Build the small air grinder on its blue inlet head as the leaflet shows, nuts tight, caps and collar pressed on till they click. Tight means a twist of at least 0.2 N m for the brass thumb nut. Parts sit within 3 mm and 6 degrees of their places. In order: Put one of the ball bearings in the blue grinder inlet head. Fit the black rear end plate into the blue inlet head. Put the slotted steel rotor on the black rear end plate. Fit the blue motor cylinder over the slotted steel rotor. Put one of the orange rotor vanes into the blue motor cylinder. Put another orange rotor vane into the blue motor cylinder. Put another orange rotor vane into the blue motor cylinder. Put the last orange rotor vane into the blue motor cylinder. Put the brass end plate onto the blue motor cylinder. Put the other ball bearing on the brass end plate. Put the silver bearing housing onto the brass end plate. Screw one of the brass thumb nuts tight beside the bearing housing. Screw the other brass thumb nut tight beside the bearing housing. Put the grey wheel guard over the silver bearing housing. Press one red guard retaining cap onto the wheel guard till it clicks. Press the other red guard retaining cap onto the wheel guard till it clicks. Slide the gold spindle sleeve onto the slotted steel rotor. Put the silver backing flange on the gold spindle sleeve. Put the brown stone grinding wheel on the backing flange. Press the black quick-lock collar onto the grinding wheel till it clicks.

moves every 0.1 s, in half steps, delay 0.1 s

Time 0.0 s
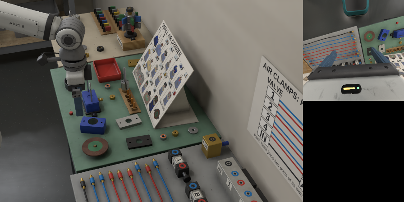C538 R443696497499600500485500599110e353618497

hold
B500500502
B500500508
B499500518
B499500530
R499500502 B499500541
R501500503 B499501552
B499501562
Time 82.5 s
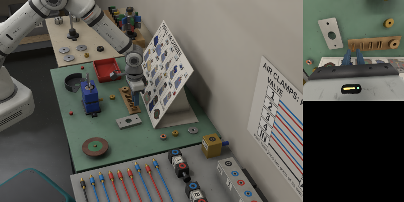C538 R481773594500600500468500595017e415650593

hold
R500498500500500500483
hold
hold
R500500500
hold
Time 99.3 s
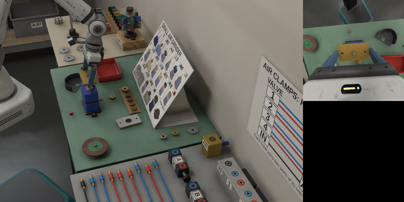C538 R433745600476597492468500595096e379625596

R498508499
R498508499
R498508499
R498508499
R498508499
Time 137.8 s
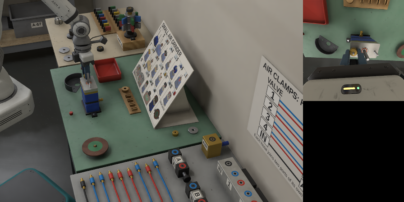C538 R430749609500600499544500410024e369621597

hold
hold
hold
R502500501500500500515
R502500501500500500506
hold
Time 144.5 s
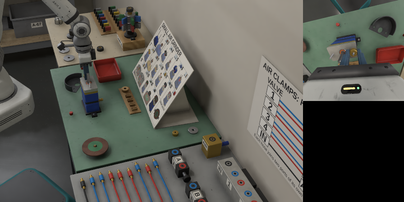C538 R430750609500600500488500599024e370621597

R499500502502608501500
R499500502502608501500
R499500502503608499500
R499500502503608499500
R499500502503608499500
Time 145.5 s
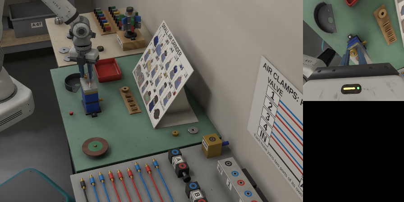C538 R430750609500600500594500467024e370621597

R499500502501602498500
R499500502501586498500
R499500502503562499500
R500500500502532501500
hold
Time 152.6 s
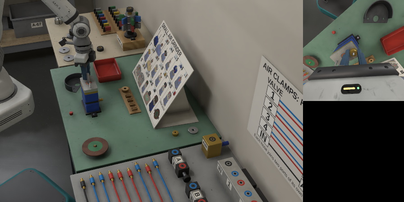C538 R430750609500600500528500596024e370621597

R500500500503608499500
R500500500503608499500
R500500500503608499500
R500500500501610498500
R500500500500610500500
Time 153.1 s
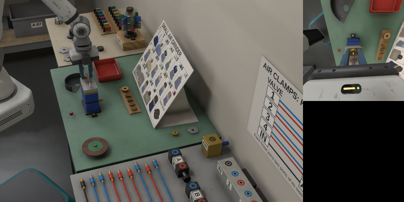C538 R430750609500600500596500527024e370621597

R500500500501608498500
R500500500501608498500
R500500500503606499500
R500500500503594499500
R500500500500576500500
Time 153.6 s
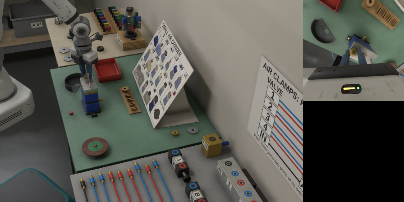C538 R430750609500600500574500433024e370621597

R500500500500546500500
R500500500500518500500
hold
hold
R500500500500500500514
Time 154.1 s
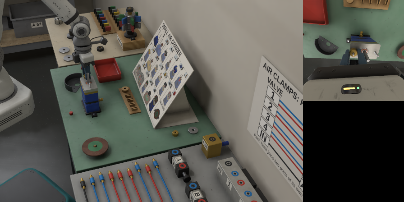C538 R430750609500600500544500410024e370621597

R500500500500500500506
hold
hold
R500500500496496498500
R500500500488484496500
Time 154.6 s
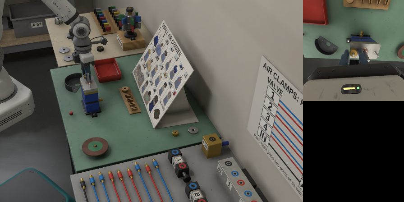C538 R430750609500600500545499411030e370621597

R500500500483462498500
R502500501487430502500
R502500501494406506500
R500498500498396508500
R498498499498396508500
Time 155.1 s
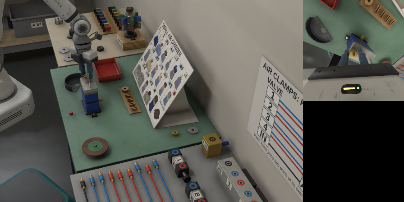C538 R430750609503600492587493450030e370621599

R500500500495396509500
R500500500495394509500
R500500500495394509500
R500500500498394508500
R500500500497394510500
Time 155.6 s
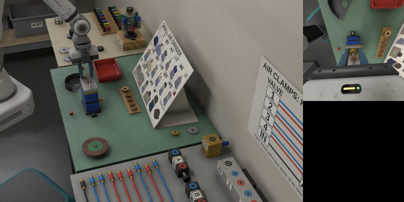C538 R430750609503600491589501545030e370621599

R500500500495396509500
R500500500495396509500
R500498500497394510500
R500498500497394510500
R500500500496394507500
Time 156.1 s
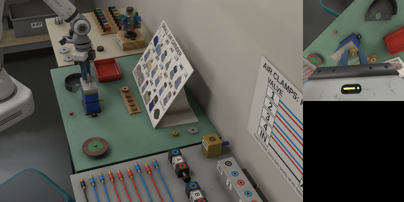C538 R430750609502600492512508599030e370621599

R500500500496394507500
R500500500495396509500
R500500500495396509500
R500500500497394510500
R498500499497394510500
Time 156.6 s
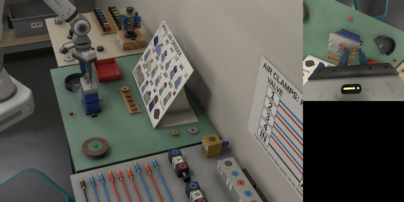C538 R430750609503600492424507564030e370621599

R501500498496396507500
R500500500496394507500
R500498500495394509500
R500500500495394509500
R500500500495396509500
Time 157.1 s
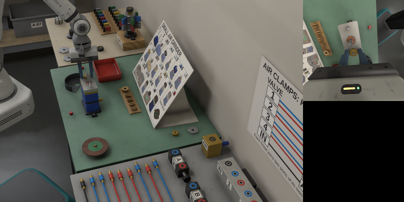C538 R430750609503600491404500471030e370621599

R500500500497396510500
R500498500498394508500
R500500500498394508500
R500500500501406507500
R500500500510436507500
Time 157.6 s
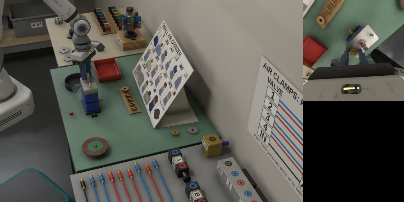C538 R430750609502600492470493405030e370621599

R500500500515464506500
hold
hold
R500500500500500500500
R500498500500500500470
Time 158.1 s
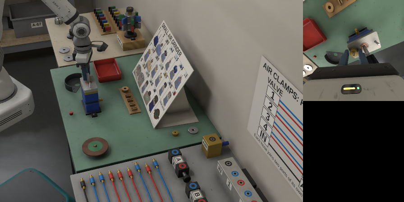C538 R430750609500600500494500400030e370621597

hold
R500500500
hold
hold
hold
R500500500500510500500
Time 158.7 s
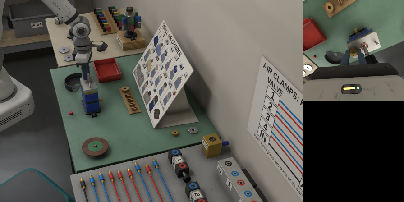C538 R430750609500600500494500400024e370621597

R500500500500536500500
R500500500502564501500
R500500500502588501500
R500500500502602501500
R500500500502608501500
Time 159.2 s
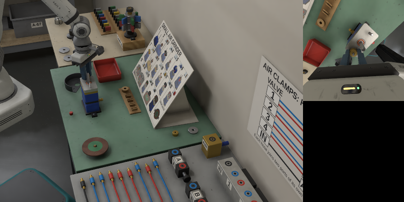C538 R430750609500600500444500417024e370621597

R499500502500608500500
R499500502500608500500
R499500502503608499500
R499500502503608499500
R501500503503608499500
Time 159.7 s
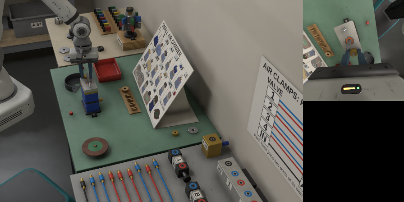C538 R430750609500600500400500504024e370621597

R502500501500608500500
R502500501500608500500
R502500501503608499500
R502500501503608499500
R502500501503610499500
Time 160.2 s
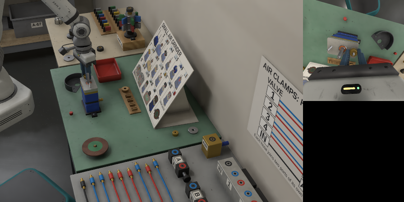C538 R430750609500600500450500586024e370621597

R502500501502610501500
R502500501502608501500
R502500501501608498500
R502500501501608498500
R502500501503608499500
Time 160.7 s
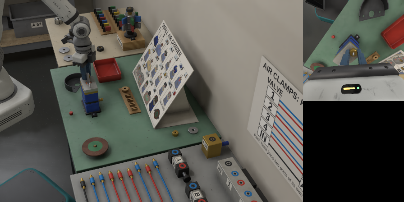C538 R430750609500600500547500588024e370621597

R502500501503608499500
R502500501503608499500
R500500500501608498500
R500500500501608498500
R500500500501608498500
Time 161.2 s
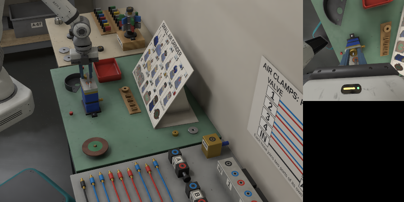C538 R430750609500600500600500507024e370621597

R500500500501608498500
R500500500501608498500
R500500500501602498500
R500500500501588498500
R500500500501564498500
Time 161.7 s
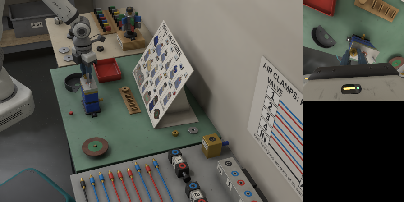C538 R430750609500600500562500422024e370621597

R500500500500532500500
hold
hold
R500500500500500500515
R500500500500500500506
hold
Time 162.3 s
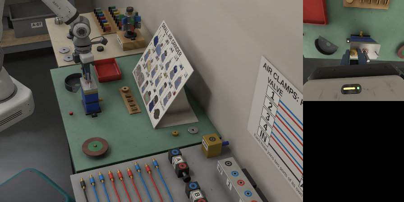C538 R430750609500600500544500410024e370621597

hold
R500500500500498500500
R500500500492490498500
R500500500484476496500
R499500502486446497500
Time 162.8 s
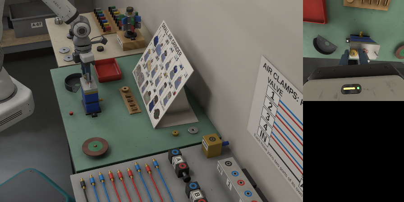C538 R430751609501600496549496413030e370621598

R500500500492416502500
R501500498495402509500
R500500500497398510500
R500500500497396510500
R500498500496396507500
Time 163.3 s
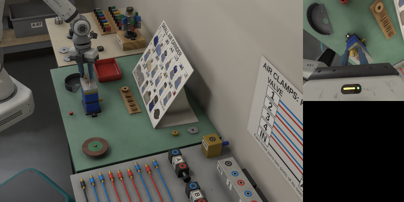C538 R430751609503600492597495476030e370621599

R500498500496398507500
R500500500497398510500
R500500500497396510500
R500500500495396509500
R500500500496396507500
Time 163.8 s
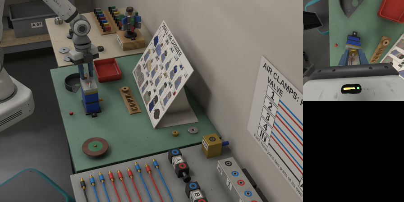C538 R430751609503600492575503567030e370621599

R500500500497396510500
R501500498495398509500
R500500500495398509500
R499498502497396510500
R500498500498396508500
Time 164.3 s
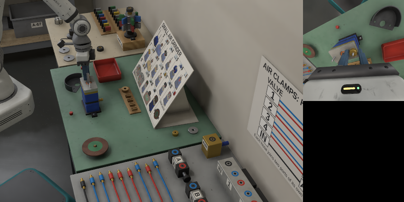C538 R430751609502600492487509599030e370621599

R501500498496396507500
R498500499495396509500
R500500500495396509500
R500500500496398507500
R500500500498398508500
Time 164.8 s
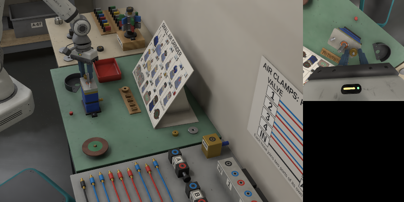C538 R430751609503600492411506545030e370621599

R500500500497398510500
R500500500505420507500
R500500500515450506500
R500498500513476505500
hold
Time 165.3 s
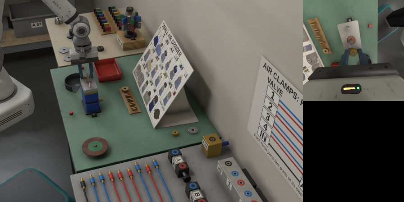C538 R430751609501600498402500479030e370621598

hold
R500500500500502500470
hold
R500500500500500500500
hold
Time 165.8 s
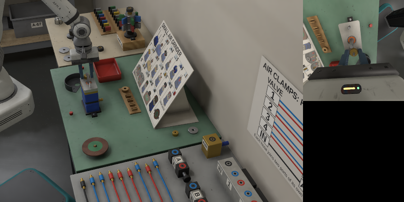C538 R430750609500600500403500476026e371621597

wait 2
R500500500500502500500
R500500500500522500500
R500500500500550500500
R500500500500578500500
R500500500500596500500
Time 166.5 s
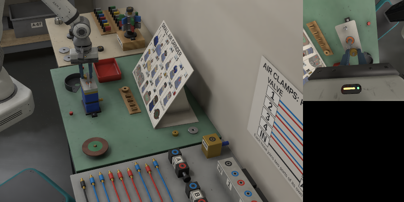C538 R430751609500600500400500494024e370621597

R500500500500604500500
R500500500500608500500
R500500500501608498500
R500500500503608499500
R500500500503608499500
